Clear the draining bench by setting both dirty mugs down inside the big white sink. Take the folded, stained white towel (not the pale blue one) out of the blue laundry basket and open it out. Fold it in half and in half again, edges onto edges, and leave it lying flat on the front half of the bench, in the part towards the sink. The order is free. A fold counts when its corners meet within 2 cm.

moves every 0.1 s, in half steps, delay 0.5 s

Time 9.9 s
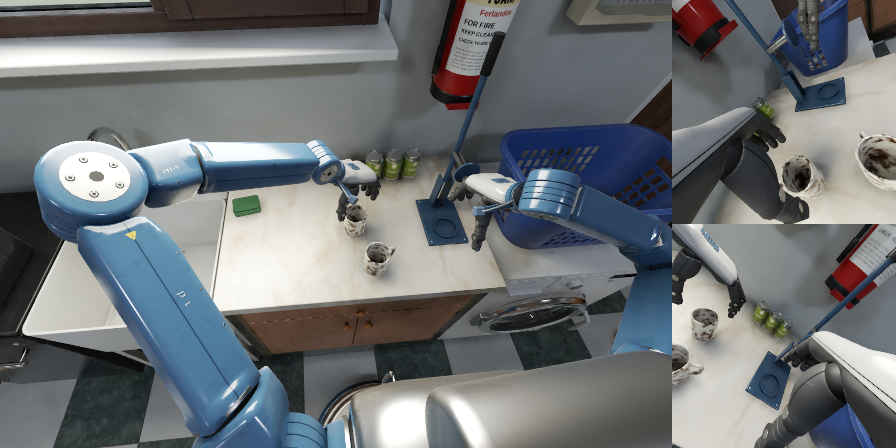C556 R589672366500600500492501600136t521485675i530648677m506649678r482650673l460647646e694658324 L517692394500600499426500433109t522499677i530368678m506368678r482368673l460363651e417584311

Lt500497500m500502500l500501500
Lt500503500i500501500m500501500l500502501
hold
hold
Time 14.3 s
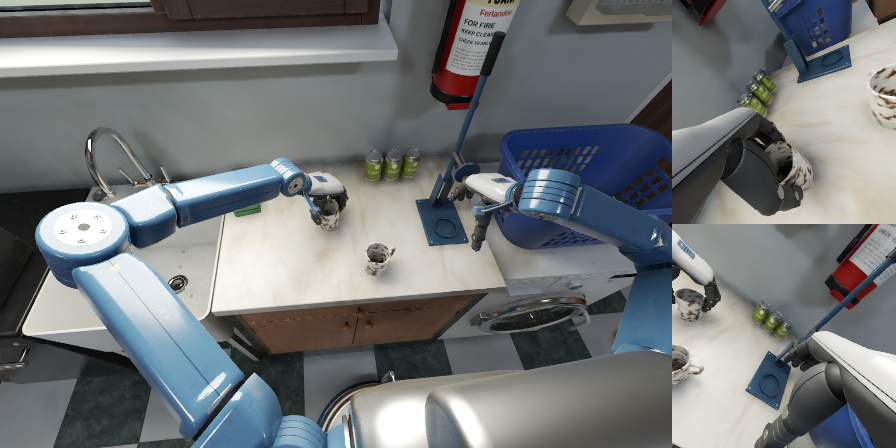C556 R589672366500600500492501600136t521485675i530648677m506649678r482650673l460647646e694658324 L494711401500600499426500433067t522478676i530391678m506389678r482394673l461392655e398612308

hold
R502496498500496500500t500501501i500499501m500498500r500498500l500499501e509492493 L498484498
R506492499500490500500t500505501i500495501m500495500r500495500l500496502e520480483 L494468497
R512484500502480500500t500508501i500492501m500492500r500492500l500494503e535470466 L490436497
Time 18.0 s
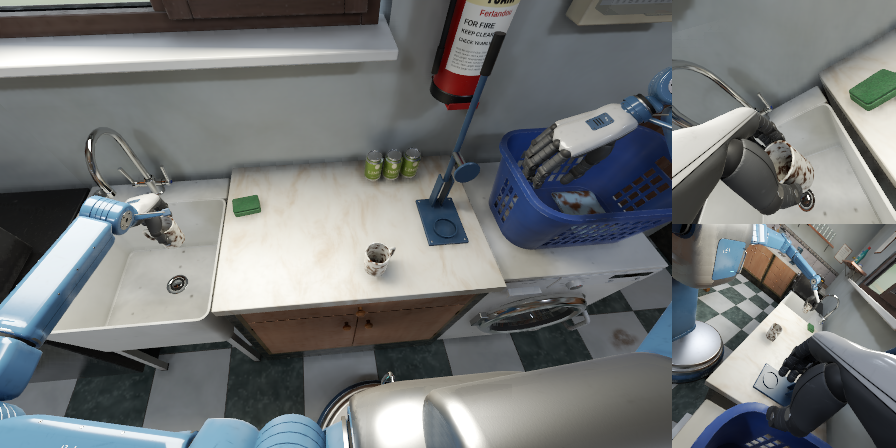C556 R642650382500600500400500491059t521527677i530606678m506607678r482607673l461610655e707652308 L361711382501600499533499406066t522476677i530390678m506389678r483397673l461395655e367635242

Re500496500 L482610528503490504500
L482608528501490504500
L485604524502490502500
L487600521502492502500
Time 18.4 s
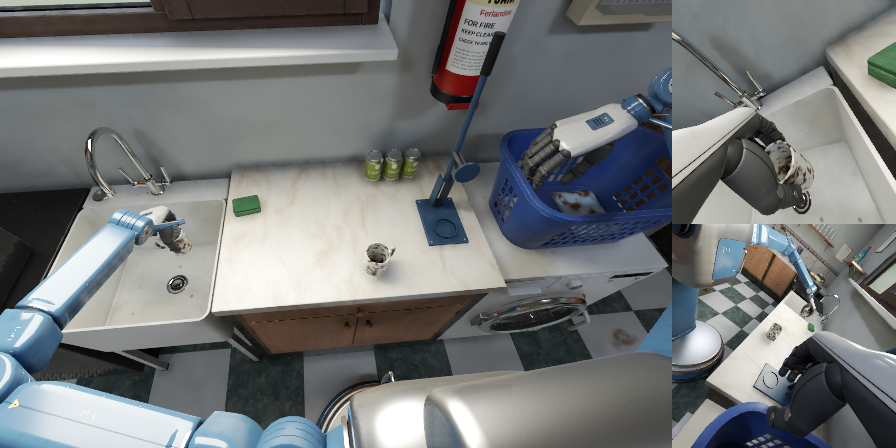C556 R642650382500600500400500491059t521527677i530606678m506607678r482607673l461610655e707652308 L358731387501600499540498408066t521476676i530390678m506389678r483397673l461395655e368634254

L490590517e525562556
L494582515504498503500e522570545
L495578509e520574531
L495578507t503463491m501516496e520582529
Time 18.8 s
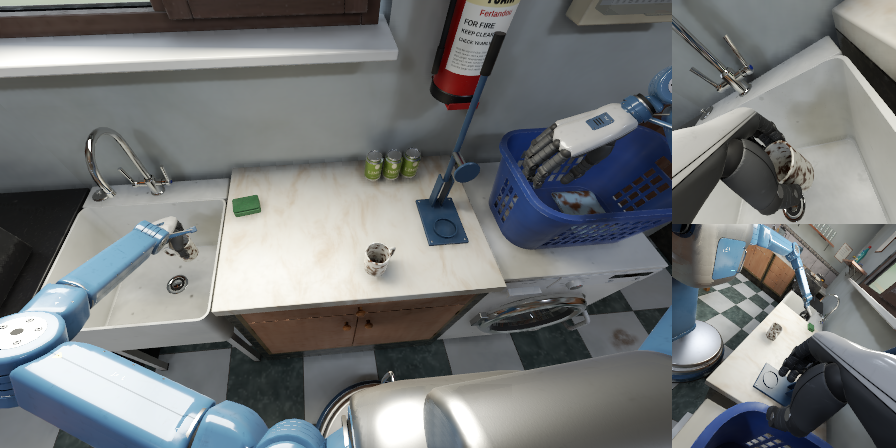C556 R642650382501600500400501491059t521527677i530606678m506607678r482607673l461610655e708651308 L353757394501600499547499412066t521476676i530390678m506389678r483397673l461395655e373636270

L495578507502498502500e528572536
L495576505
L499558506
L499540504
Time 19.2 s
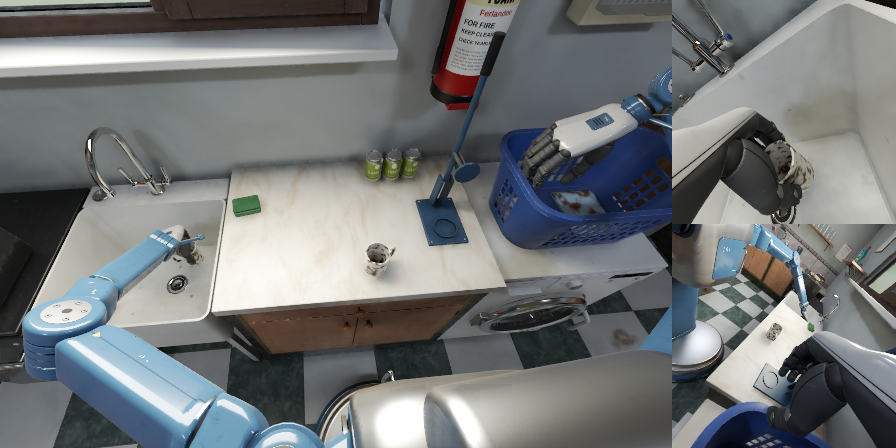C556 R642650382500600500400500491059t521527677i530606678m506607678r482607673l461610655e708651307 L351775398501600499549499413066t521476676i530390678m506389678r483397673l461395655e377647281

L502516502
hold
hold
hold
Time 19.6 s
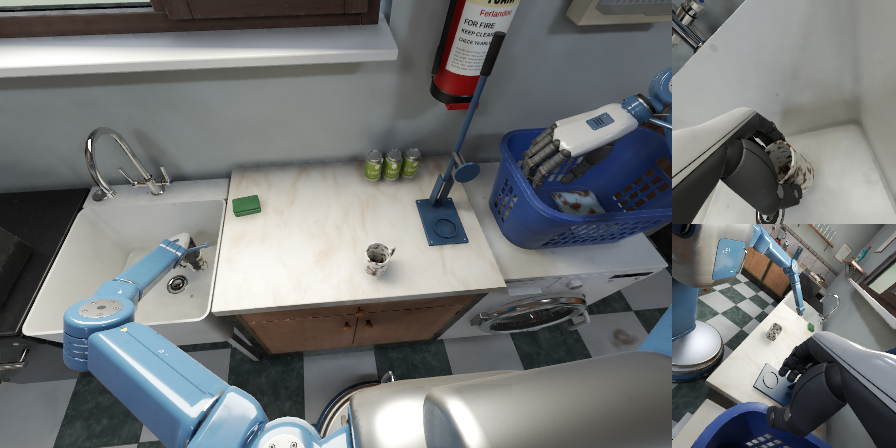C556 R642650382500600500400500491059t521527677i530606678m506607678r482607673l461610655e708651308 L349790399501600499550499414066t521476676i530390678m506389678r483397673l461395655e381660287

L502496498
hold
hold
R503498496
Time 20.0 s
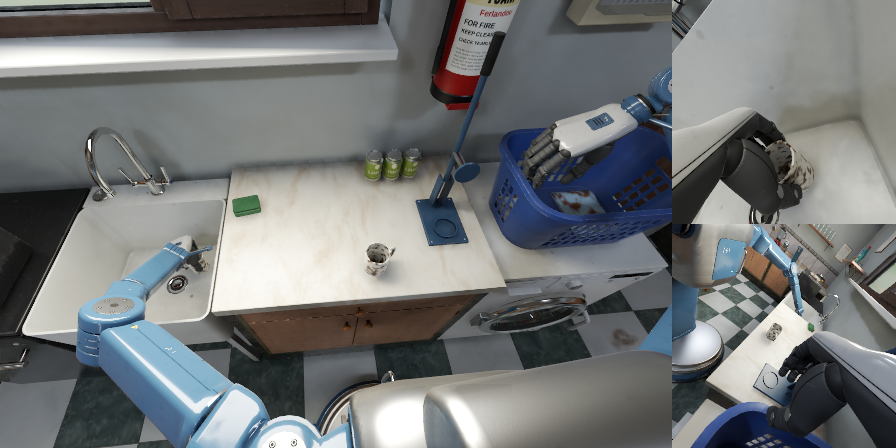C556 R642650382500600500400500491059t521527677i530606678m506607678r482607673l461610655e708651308 L349795400501600500550500414066t521476676i530390678m506389678r483397673l461395655e384664289

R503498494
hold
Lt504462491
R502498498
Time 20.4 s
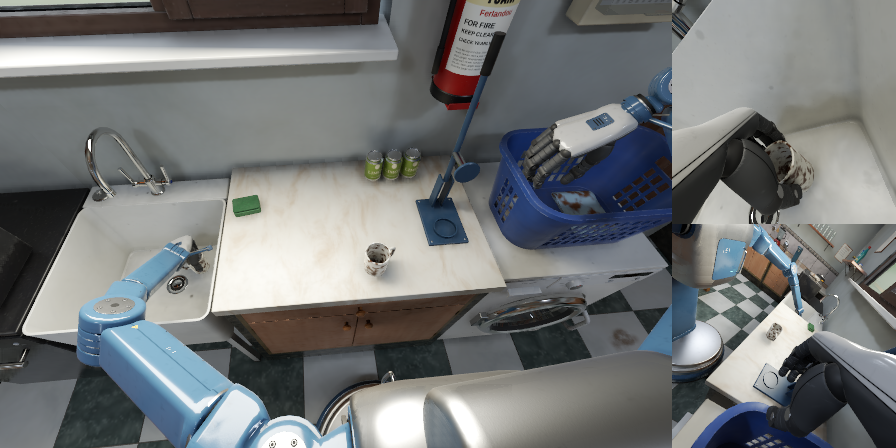C556 R642650382500600500400500491059t521527677i530606678m506607678r482607673l461610655e708651308 L349796400500600500550500414066t521476676i530390678m506389678r483397673l461395655e384664289

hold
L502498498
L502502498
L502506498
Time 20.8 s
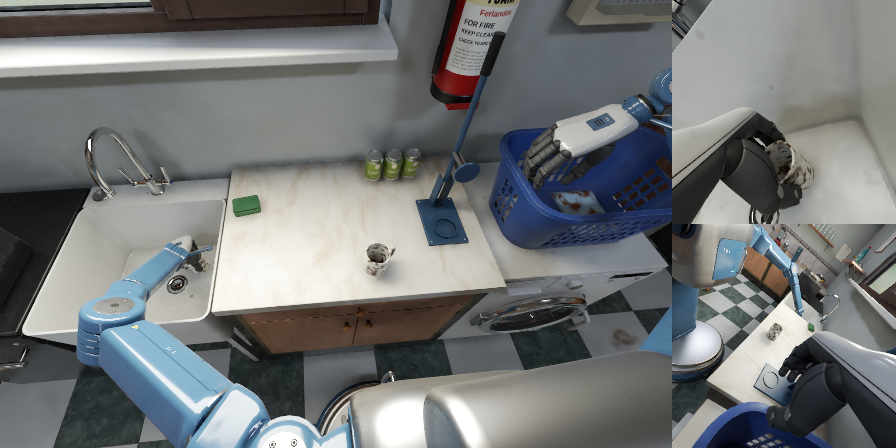C556 R642650382500600500400500491059t521527677i530606678m506607678r482607673l461610655e708651307 L349796400500600500550500414066t521476676i530390678m506389678r483397673l461395655e384664289

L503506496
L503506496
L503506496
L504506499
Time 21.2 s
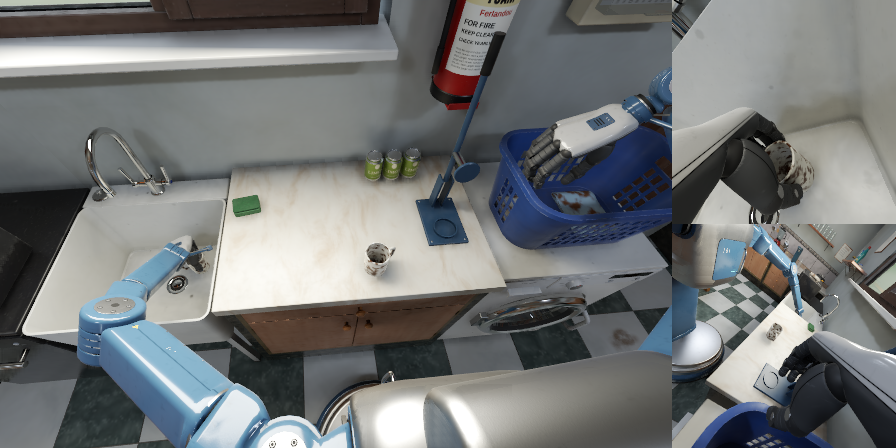C556 R642650382500600500400500491059t521527677i530606678m506607678r482607673l461610655e708651307 L349796400500600500550500414066t522476677i530390678m506389678r483397673l461395655e384665289

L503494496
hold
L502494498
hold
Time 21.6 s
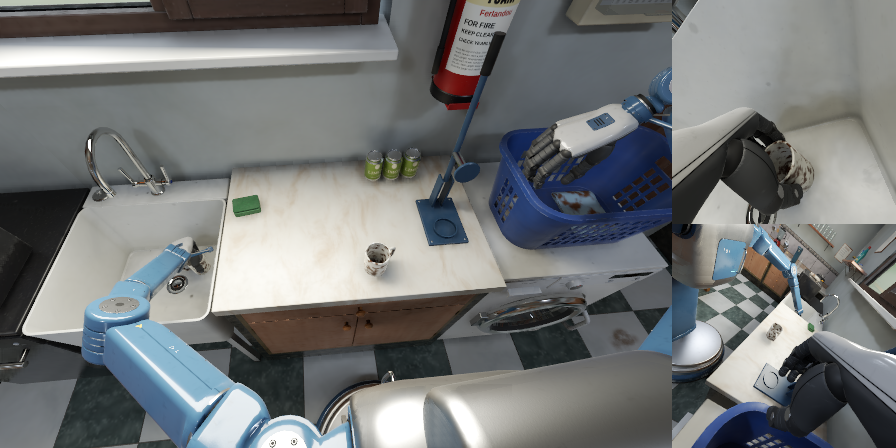C556 R642650382500600500400500491059t521527677i530606678m506607678r482607673l461610655e708651307 L349798400500600500550500414066t522476677i530390678m506389678r483397673l461395655e385666290

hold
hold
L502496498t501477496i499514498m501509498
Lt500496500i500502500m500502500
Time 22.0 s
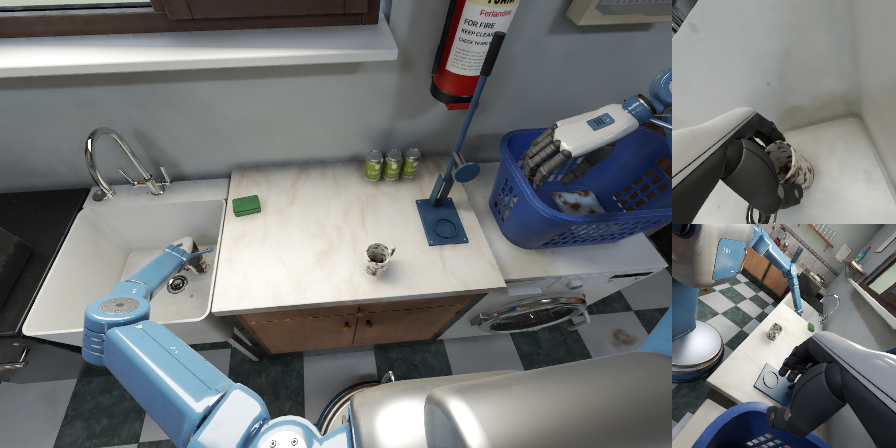C556 R642650382500600500400500491059t521527677i530606678m506607678r482607673l461610655e708651307 L349798400500600500550500414066t522477677i530390678m506389678r483397673l461395655e385666290

Lt500501500i500499500m500499500r500499500l500499500
hold
Lt500499500i500499500m500499500r500498500l500498500
Lt500499500i500499500m500499500r500498500l500498500
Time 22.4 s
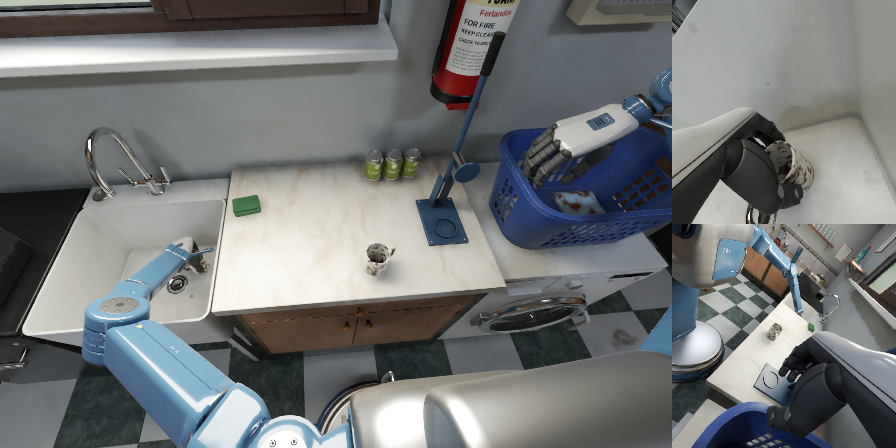C556 R642650382500600500400500491059t521527677i530606678m506607678r482607673l461610655e708651307 L349798400500600500550500414066t522477677i530390678m506389678r483397673l461395655e385666290

Lt500503500i500496500m500496500r500496500l500496500
Lt500508500i500493500m500493500r500490500l500490500
Lt499510500i500491500m500491500r500485500l501488500
Lt499509500i500490500m500490500r500485500l501488500
Lt499506500i500493500r500489500l500489499
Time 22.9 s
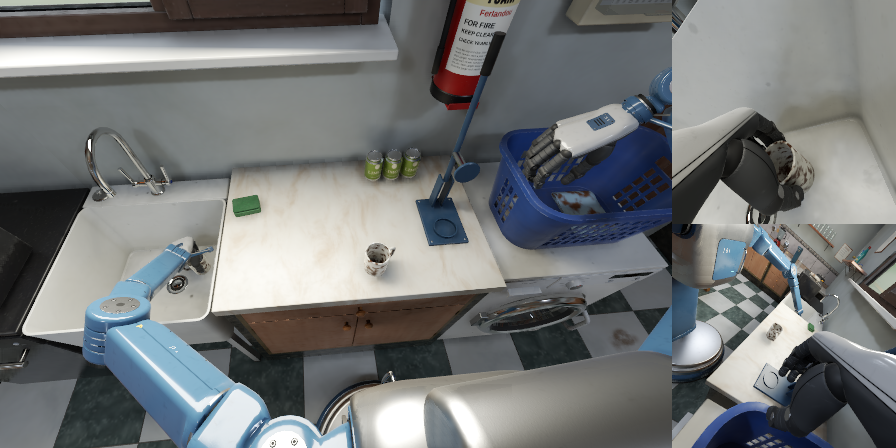C556 R642650382500600500400500491059t521527677i530606678m506607678r482607673l461610655e708651307 L349798400500600500550500414070t522480677i530388678m506388678r482396673l461394655e385667290

Li500497500
Lm500500499
Lm500501500
L503492496
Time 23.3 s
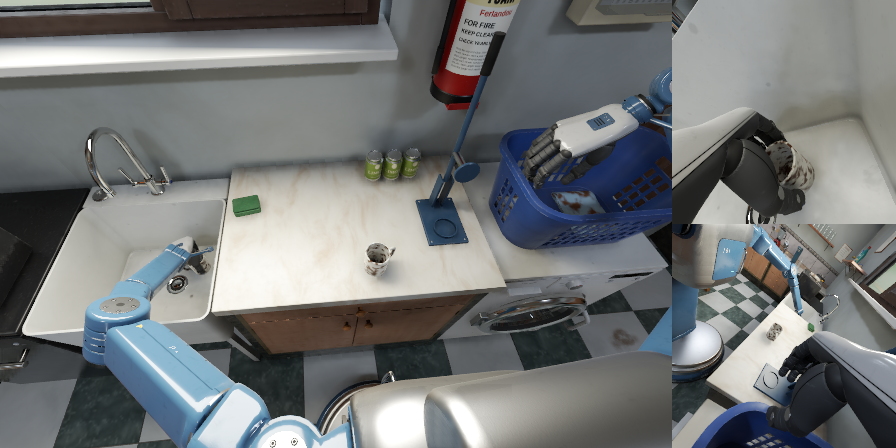C556 R642650382500600500400500491059t521527677i530606678m506607678r482607673l461610655e708651307 L349798400500600500550500414082t522485677i530383678m506382678r482388673l461385656e385667290

L503480496t500499500
L504458497
L505430495
L507404493e472446468
L508388489e469440458
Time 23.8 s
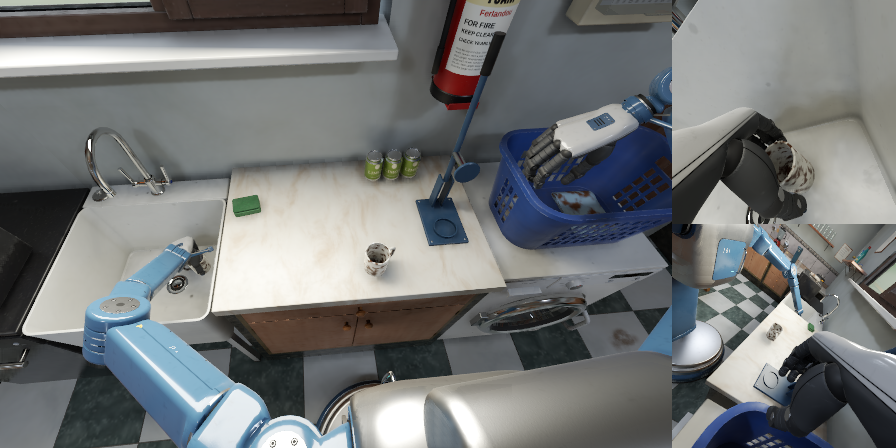C556 R642650382500600500400500491059t521527677i530606678m506607678r482607673l461610655e708651307 L349798400500600500550500414097t521493677i530375678m506374678r482374673l461372655e385667290

L512382485498502500500t500501500i500499500m500499500r500499500l500499500e470442452
L517380480498506500500e471446446
L522382473498508498500e473448444
L525384467498508498500
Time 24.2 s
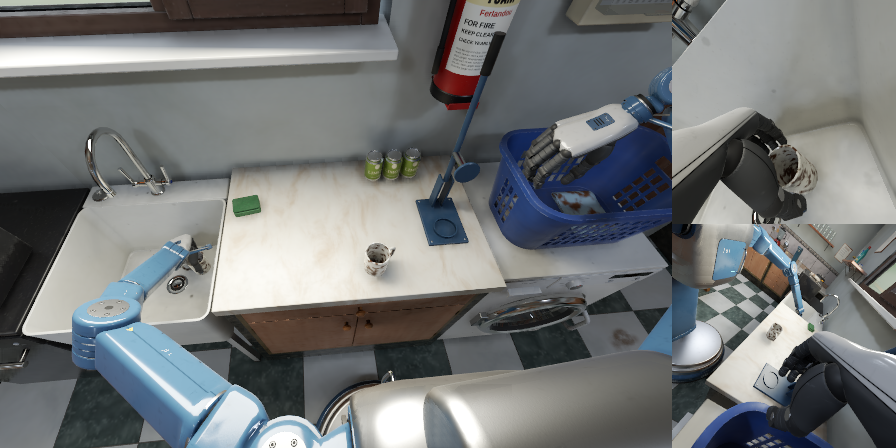C556 R642650382500600500400500491059t521527677i530606678m506607678r482607673l461610655e708651307 L349791400500600500550500414096t521492677i530375678m506375678r482374673l461372655e382662287

L527388463498508498500
L529388461498510498500
L529388461496510497500
L529386461496510497500
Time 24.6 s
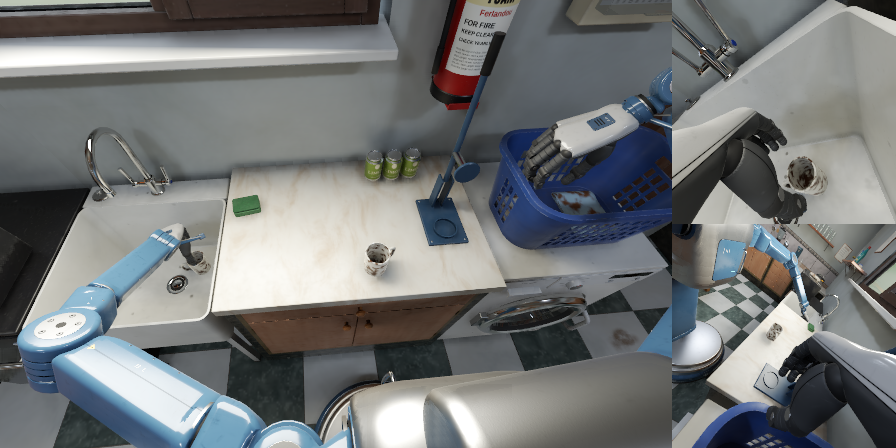C556 R642650382500600500400500491059t521527677i530606678m506607678r482607673l461610655e708651308 L351768398499600501549501413097t521493677i530374678m506374678r482373673l461372655e375650275

L529388463498510498500
L529388463498510498500
L529388463496510497500
L533388462496510497500
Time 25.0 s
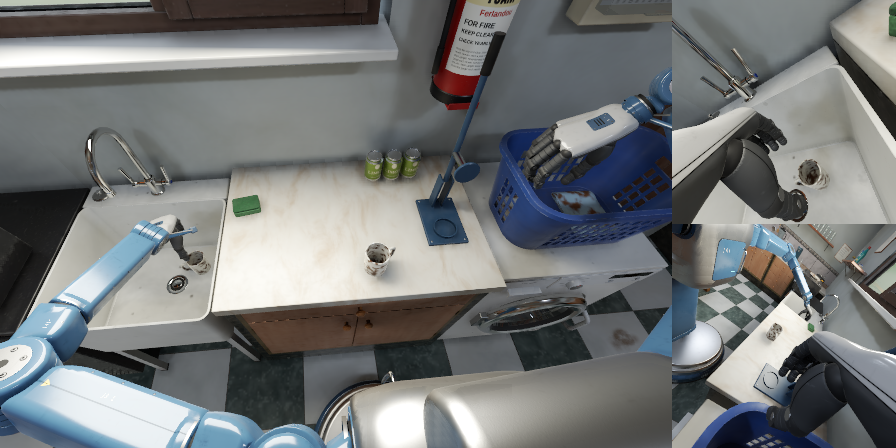C556 R642650382500600500400500491059t521527677i530606678m506607678r482607673l461610655e708651308 L356746391498600501544502410098t521493677i530374678m506374678r482373673l461372655e369642259

L541392463498512498500
L555398465498512498500
L571406467496512497500
L587422469496512497500
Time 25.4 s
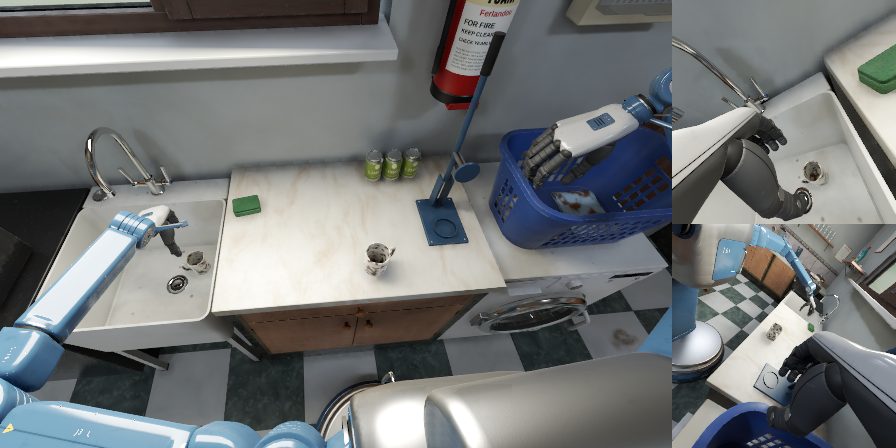C556 R642650382500600500400500491059t521527677i530606678m506607678r482607673l461610655e708651308 L361724384498600501539502408098t521493677i530374678m506374678r482373673l461372655e367640245

L600440473496512497500
L610460476496512497500
L617476481498512498500
L621488484498512498500
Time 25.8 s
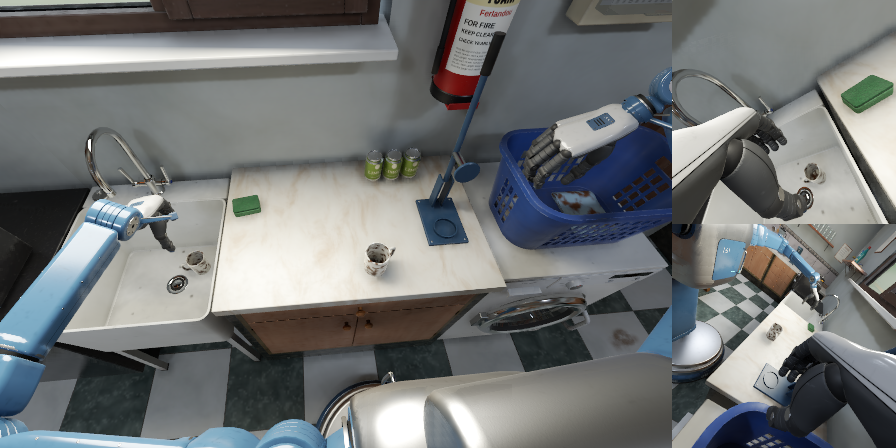C556 R642650382500600500400500491059t521527677i530606678m506607678r482607673l461610655e708651308 L368705378499600502533502406098t521493677i530374678m506374678r482373673l461372655e366640235

Re499502506 L623496486498512498500e501482536
L623496486498512500500
L629496487498512498500
L633496485498512498500
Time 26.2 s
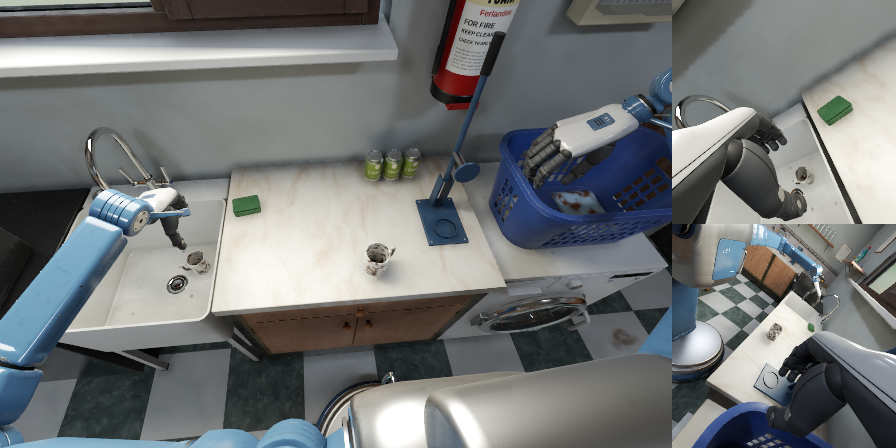C556 R642650382500600500400500491059t521527677i530606678m506607678r482607673l461610655e708651308 L385690372499600501526501403098t521493677i530374678m506374678r482373673l461372655e366639233

L621498486498510498500
L621498486498512500500
L619498487498512498500e513466570
L619498487498512498500e516466577
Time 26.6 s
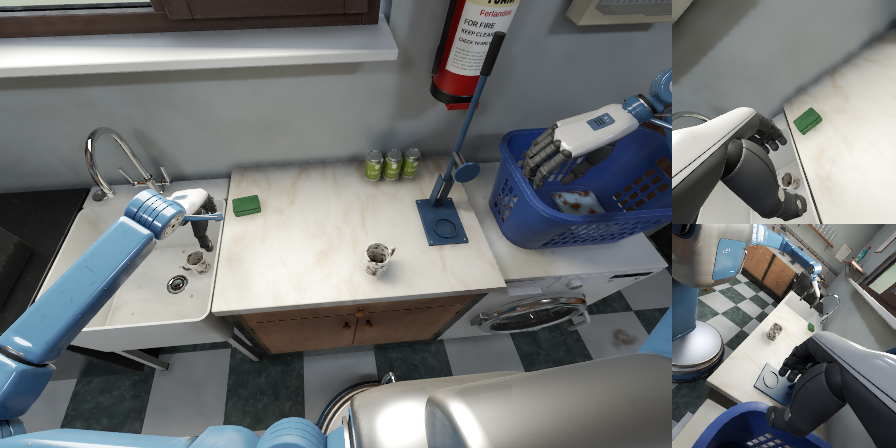C556 R642650382500600500400500491059t521527677i530606678m506607678r482607673l461610655e708651308 L410688369499600501518501402098t521493677i530374678m506374678r482373673l461372655e366637237

L619496485500510498500e522466581
L619496485500510498500
L619498487500510498500
L619496487498510500500
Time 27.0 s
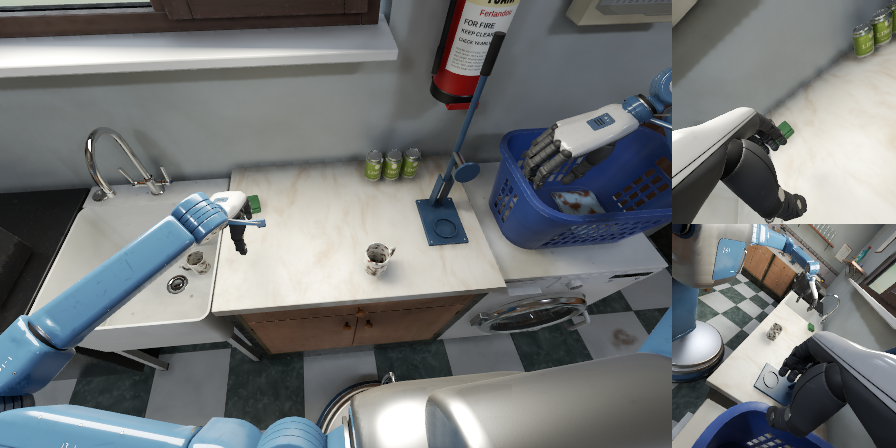C556 R642650382500600500400500491059t521527677i530606678m506607678r482607673l461610655e708651308 L436688366499600501510501401098t521493677i530374678m506374678r482373673l461373655e368633248

L619498485498510500500e545462603
L617496487500512498500e552460598
L615496485500512498500
L615496485500510498500
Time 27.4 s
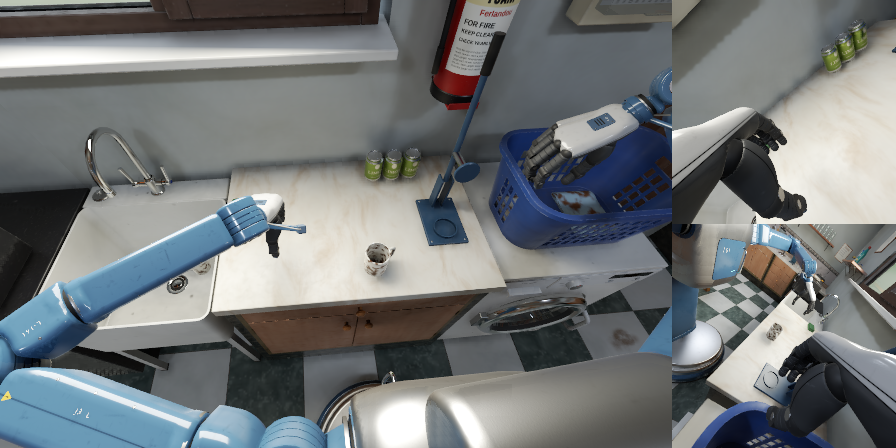C556 R643650382500600500400500491059t521527677i530606678m506607678r482607673l461610655e708651308 L457688364499600501504501400098t521493677i530374678m506374678r482373673l461373655e371626264

L617498487500510498500e575474603
L616502489500510498500e582472599
L610506488500508500500
L597514486500506498500
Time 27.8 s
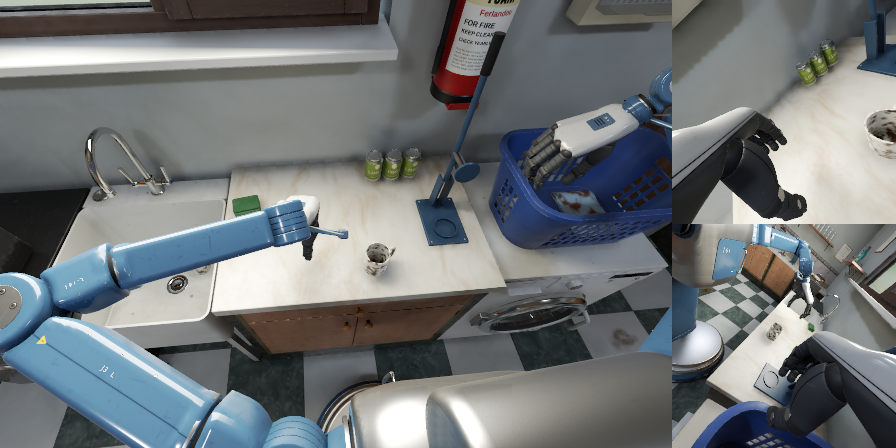C556 R643650382500600500400500491059t521527677i530606678m506607678r482607673l461610655e708651308 L481688362499600500498500400098t521493677i530374678m506374678r482373673l461373655e380619284

L582522487500504498500
L572530489e566508563
L564530492500502498500
L547524492
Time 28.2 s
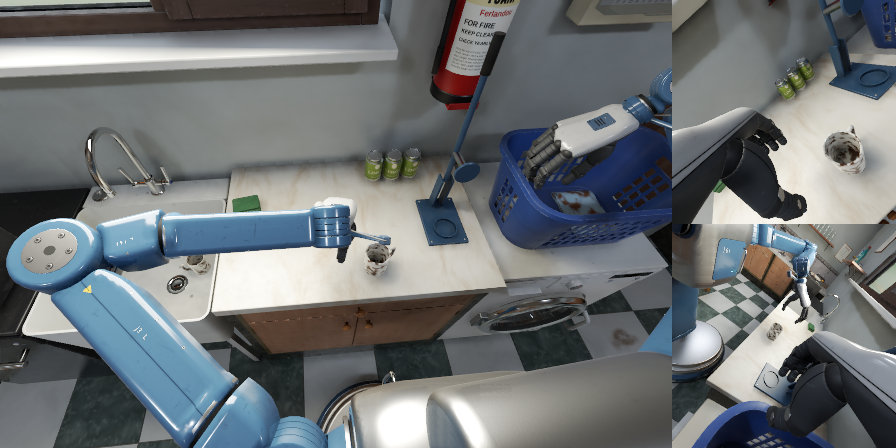C556 R643650382500600500400500491059t521527677i530606678m506607678r482607673l461610655e708651308 L508687360499600500489500401098t521493677i530374678m506374678r482373673l461372655e395613304

L527516493
L511506495
hold
L496498497
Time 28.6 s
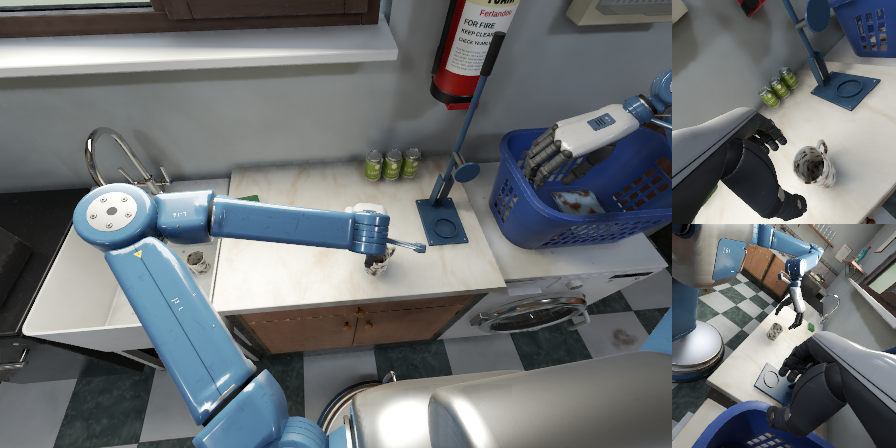C556 R643650382500600500400500491059t521527677i530606678m506607678r482607673l461610655e708651308 L527692358499600500487500401098t521493677i530374678m506374678r482373673l461372655e411612320

hold
hold
hold
L496506499t500499500i500502500m500502500r500502500l499500500
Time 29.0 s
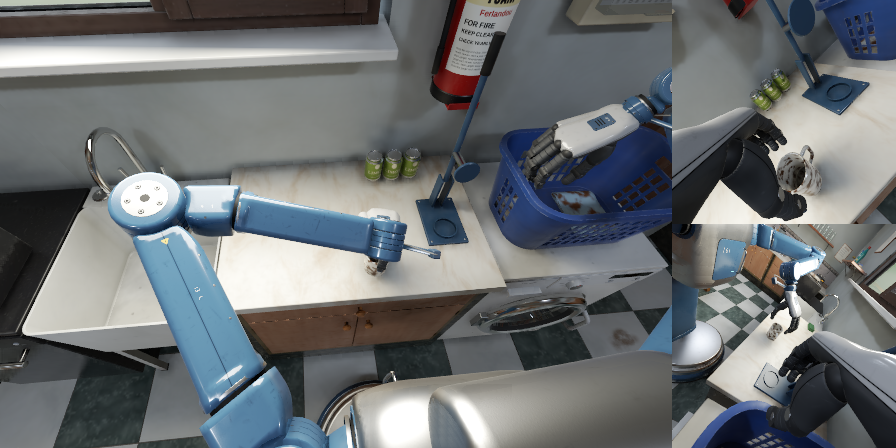C556 R643650382500600500400500491059t521527677i530606678m506607678r482607673l461610655e708651308 L534696357499600500486500401098t521493677i530374678m506374678r482373673l461372655e418613326

L494516501t500497500m500501500
L492532501t501488500i499506500m500503499l500499500
L492544499t500499500i500501500m500501500e501528508
L494550497e505528509
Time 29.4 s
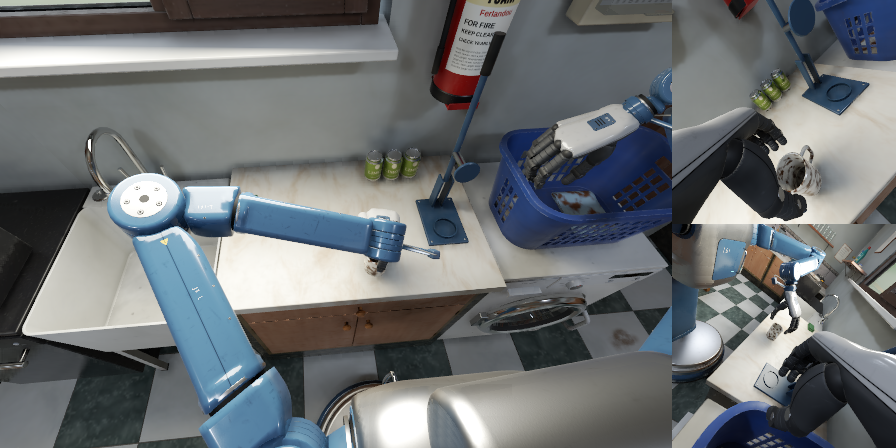C556 R643650382500600500400500491059t521527677i530606678m506607678r482607673l461610655e708651308 L534696357500600500486500401098t521493677i530374678m506374678r482373673l461373655e418613326

L498548498
L500540498
L498526498
L499512496
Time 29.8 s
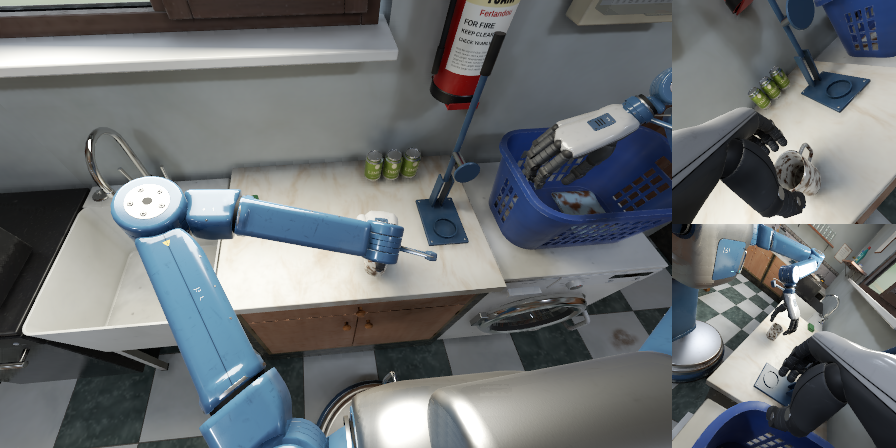C556 R643650382500600500400500491059t521527677i530606678m506607678r482607673l461610655e708651308 L533699358500600500486500401091t521488677i530377678m506376678r482375673l461374655e417616326

L498502498
hold
L498498498t500499500i500501500m500502500r500502500l500502500
Lt500496500i500505500m500505500r500505500l500506500
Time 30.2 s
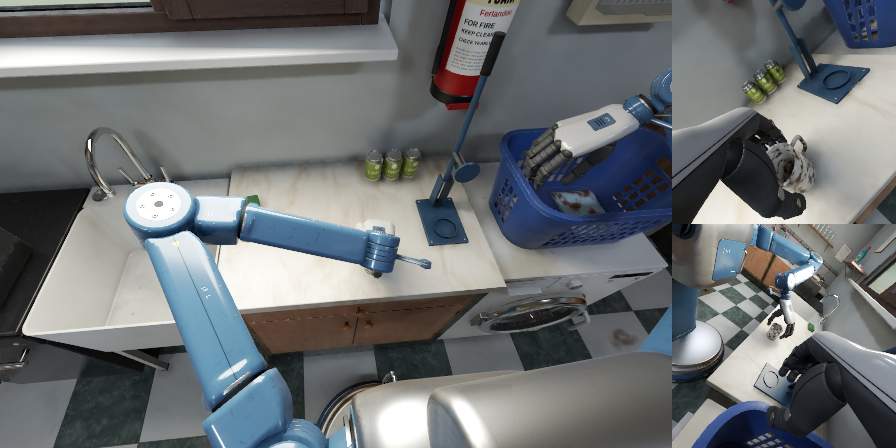C556 R643650382500600500400500491059t521527677i530606678m506607678r482607673l461610655e708651308 L533710358500600500486500401093t521491677i530376678m506376678r482375673l461372655e418622328

Lt500493500i500508500m500508500r500508500l500508500
Lt500490500i500510500m500510500r500510500l500509500
Lt500490500i500510500m500511500r500510500l500510500
Lt500490500i500510500m500511500r500510500l500510500
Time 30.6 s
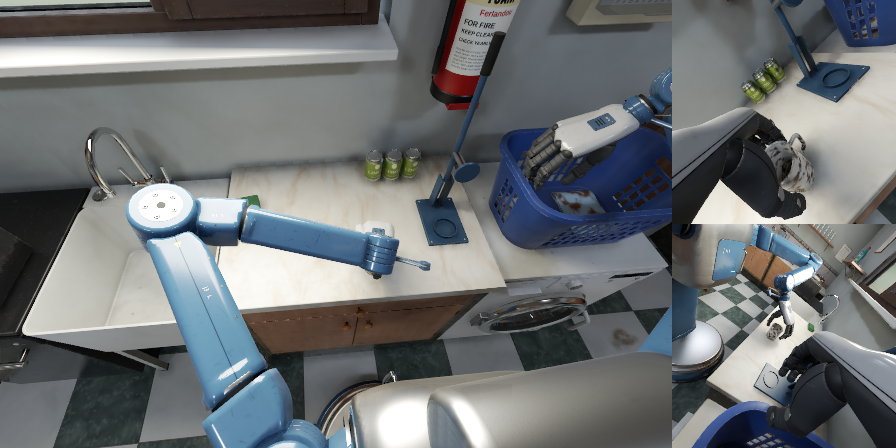C556 R643650382500600500400500491059t521527677i530606678m506607678r482607673l461610655e708651308 L533711358500600500486500401093t521491677i530376678m506376678r482375673l461373655e418623328

Lt500491500i500499500m500500499r500510500l500510500
Lt501488498i500505499m500502499r500504500l500502500
Lt502474495i499514498m500507498
Lt503464492i499522496m500513497
